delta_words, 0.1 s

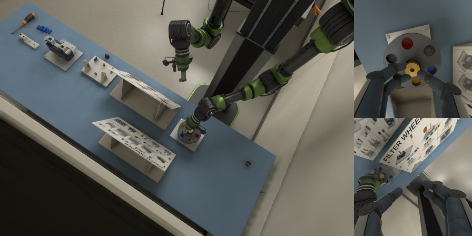R 113 940 565, 0 100 0, -30 0 95, 41, tips 0 -30 145, 12 29 147, -12 29 147. L 207 1218 377, 0 100 0, -76 0 -65, 16, tips 0 17 144, 12 -20 147, -12 -11 144. Base. Camera 1328, 10 93 34, 99 -11 0

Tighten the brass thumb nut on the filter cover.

R right 1 near 1 tipaway 0 open 1t500500500i500500500m500500500 L right 4 up 1 near 4 tipaway 0 close 15t500497499i500504499m500501499 B500500500
